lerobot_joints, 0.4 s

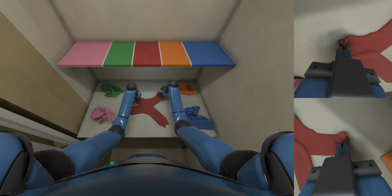R joints -3 28 73 14 -81 -45, 672 -135 862, 32 25 -91, 73 -68 7, 5. L joints -12 24 81 1 -90 -8, 623 91 861, 25 -8 -96, -35 -94 -2, 5. Torso joints 682. Base. Head 0 54. Camera 104 0 1598, 58 0 -81, 0 -100 0
{"right_j1.pos": -2.7, "right_j2.pos": 28.0, "right_j3.pos": 73.0, "right_j4.pos": 13.6, "right_j5.pos": -81.4, "right_j6.pos": -44.8, "right_grip.pos": 5, "left_j1.pos": -12.4, "left_j2.pos": 24.1, "left_j3.pos": 81.2, "left_j4.pos": 1.2, "left_j5.pos": -90.0, "left_j6.pos": -8.0, "left_grip.pos": 5, "t1.pos": 681.6, "forward.pos": 0.0, "left.pos": 0.0, "turn_left.pos": 0.0, "pan.pos": 0.1, "tilt.pos": 54.3}

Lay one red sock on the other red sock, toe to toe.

{"right_j1.pos": -3.8, "right_j2.pos": 24.8, "right_j3.pos": 83.5, "right_j4.pos": 12.1, "right_j5.pos": -83.6, "right_j6.pos": -49.3, "right_grip.pos": 4, "left_j1.pos": -11.5, "left_j2.pos": 23.7, "left_j3.pos": 87.4, "left_j4.pos": 4.1, "left_j5.pos": -91.9, "left_j6.pos": -21.5, "left_grip.pos": 5, "t1.pos": 681.7, "forward.pos": 0.0, "left.pos": 0.0, "turn_left.pos": 0.0, "pan.pos": 0.1, "tilt.pos": 54.3}
